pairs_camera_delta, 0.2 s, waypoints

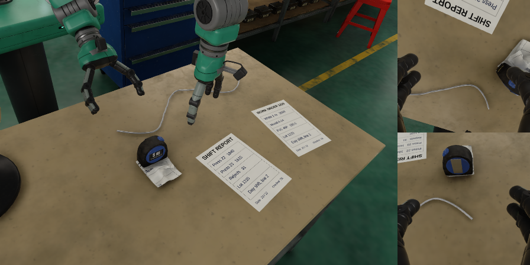R -204 -86 758, 42 91 6, -77 39 -51, 109, tips 0 -64 146, 12 62 147, -12 62 147. L 10 -70 751, -14 71 69, -41 59 -69, 108, tips 0 63 146, 12 -62 147, -12 -62 147. Camera 602, 14 -70 -70

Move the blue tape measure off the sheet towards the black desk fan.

R: position x=+4 y=+6 z=-1 rotation rx=+0.0 ry=-0.3 rz=+0.3 grip=-1 thumb thumb_x=+0 thumb_y=-1 thumb_z=+0 index index_x=+0 index_y=-1 index_z=+0 middle middle_x=+0 middle_y=-1 middle_z=+0 | L: position x=-4 y=+10 z=-10 rotation rx=-0.2 ry=+0.4 rz=+0.2 grip=-15 thumb thumb_x=+0 thumb_y=-5 thumb_z=+0 index index_x=+0 index_y=+11 index_z=+0 middle middle_x=+0 middle_y=+12 middle_z=+0
